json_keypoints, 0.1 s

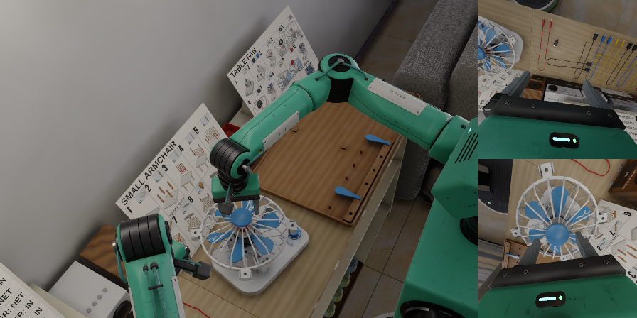R 572 22 268, 0 0 -100, 87 50 0, 72. L 537 335 428, 0 0 -100, 0 100 0, 110. Base. Camera 140 598 1322, 37 -53 -76, -87 -47 -10
{"right": {"points": [572.3, 22.0, 388.3, 532.3, -1.3, 268.3, 612.4, 44.5, 268.2]}, "left": {"points": [537.1, 335.3, 548.2, 536.7, 400.1, 428.1, 536.8, 270.1, 428.3]}, "base": [0.0, 0.0, 0.000]}

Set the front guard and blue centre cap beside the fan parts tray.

{"right": {"points": [572.5, 21.7, 385.4, 531.1, -1.9, 265.4, 613.8, 45.3, 265.4]}, "left": {"points": [536.9, 335.5, 548.1, 536.7, 400.3, 428.1, 536.7, 270.3, 428.2]}, "base": [0.0, 0.1, 0.000]}
